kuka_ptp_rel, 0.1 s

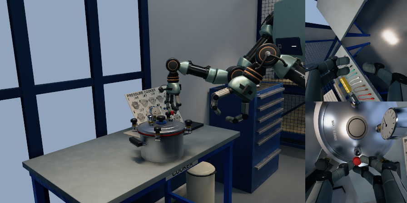R joints 34 -3 74 -3 -107 56, 587 -214 225, 0 -1 -100, 57 -82 1, 3, tips 0 -12 144, 12 16 146, -12 -1 144. L joints -12 28 141 19 -90 21, 438 282 319, 58 0 -81, -81 0 -58, 25, tips 0 22 130, 12 -20 131, -12 -20 130. Torso joints 943. Base. Camera 598 1138 556, 7 -98 -20, -100 -6 -4

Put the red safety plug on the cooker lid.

R: PTP_REL {A1 0.45, A2 -0.64, A3 -1.07, A4 -1.62, A5 0.46, A6 -0.06}
R: GRIP(0.0)
L: PTP_REL {A1 -0.02, A2 0.08, A3 0.00, A4 0.04, A5 0.04, A6 0.06}
